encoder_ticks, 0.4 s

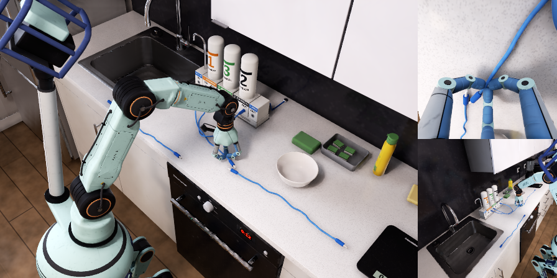R joints 4 14 97 -5 57 -1, 468 -59 923, 0 -9 -100, 100 -2 0, 5, tips 0 -12 133, 9 6 134, -7 5 132. Torso joints 160. Base. Camera -201 -886 2080, 41 58 -71, 81 -58 0
2099,2211,3153,1989,2697,2042,5,0,-12,133,9,6,134,-7,5,132,160,0,0,2048

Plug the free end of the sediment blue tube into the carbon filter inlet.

2096,2206,3141,1989,2715,2044,0,0,-7,130,3,1,129,-3,1,129,160,0,0,2048
